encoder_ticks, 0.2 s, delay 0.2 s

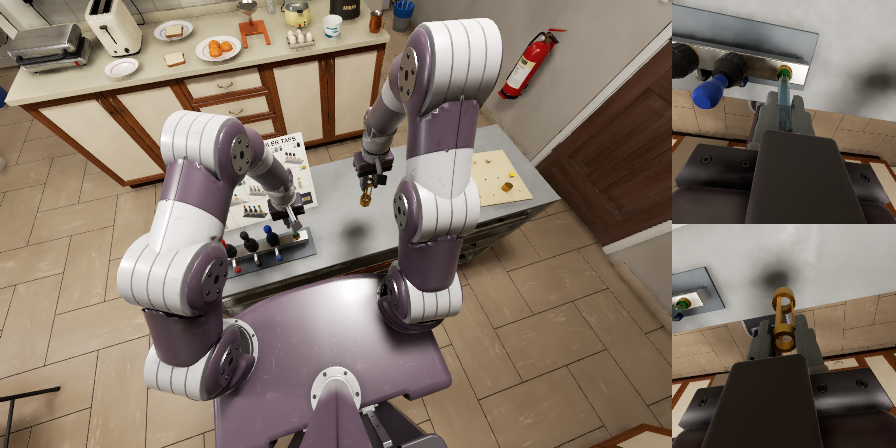R joints 7 32 -6 123 0 32 -8, 413 -235 1107, 0 0 -100, 0 -100 0, 27. L joints -26 36 21 100 0 23 27, 405 17 1004, 0 0 -100, 1 -100 0, 15. Torso joints 856. Base. Camera 5 -19 1713, 45 -12 -89, -27 -96 0
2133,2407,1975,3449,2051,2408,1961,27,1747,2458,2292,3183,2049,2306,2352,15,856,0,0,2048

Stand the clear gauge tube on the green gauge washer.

2132,2407,1975,3449,2051,2409,1961,21,1747,2470,2295,3176,2049,2298,2352,13,856,0,0,2048
